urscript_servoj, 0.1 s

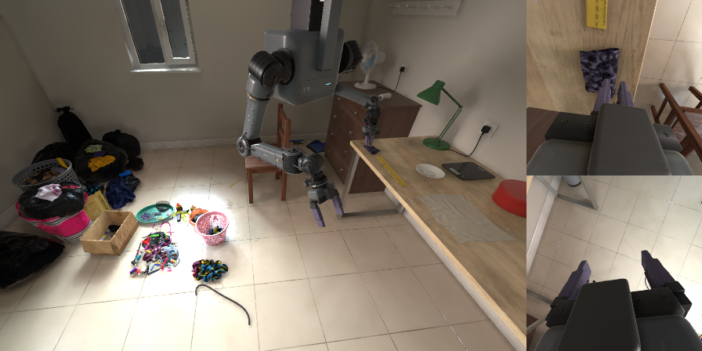R joints -16 8 0 123 -16 -71 21, 445 -249 983, 57 0 -82, 0 -100 0, 94. L joints -50 25 47 98 -63 -39 -3, 88 597 858, 8 11 -99, -60 -79 -13, 17. Torso joints 578. Base. Camera 764 -789 1607, -65 47 -60, 59 81 0
servoj([-0.2847, 0.1372, 0.0051, 2.1382, -0.2840, -1.2332, 0.3710]) # right
rq_move(0) # right
servoj([-0.8640, 0.4367, 0.8215, 1.7036, -1.0910, -0.6747, -0.0490]) # left
rq_move(209) # left
set_torso([0.578])
set_base([0.000, 0.000, 0.0000])

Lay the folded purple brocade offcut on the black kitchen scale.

servoj([-0.2849, 0.1350, 0.0071, 2.1397, -0.2865, -1.2345, 0.3706]) # right
servoj([-0.8223, 0.5300, 0.8124, 1.6304, -1.2588, -0.6501, 0.0804]) # left
